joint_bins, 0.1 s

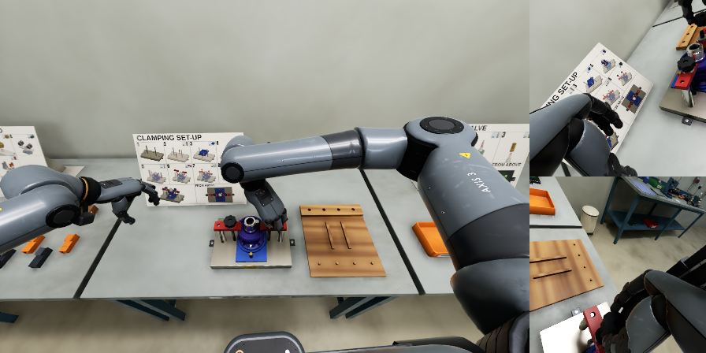R joints 82 38 -82 108 104 -101 -121, 435 -45 195, 21 -3 -98, -84 -52 -16, 29, tips 16 22 123, 25 68 124, 6 68 124, -14 42 57. L joints -26 93 11 132 79 -40 7, 459 322 222, 0 0 -100, -85 53 0, 57, tips 17 -10 124, 27 -84 125, 6 -84 125, -13 -40 67. Torso joints 792. Base. Head -4 47. Camera 129 -3 688, 68 -4 -73, -6 -100 0

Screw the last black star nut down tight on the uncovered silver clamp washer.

128 127 128 127 127 128 128 39 128 128 128 128 128 128 128 128 128 128 128 128 127 127 129 128 128 128 127 152 128 128 128 128 128 128 128 128 128 128 128 128 128 128 128 128 128 128
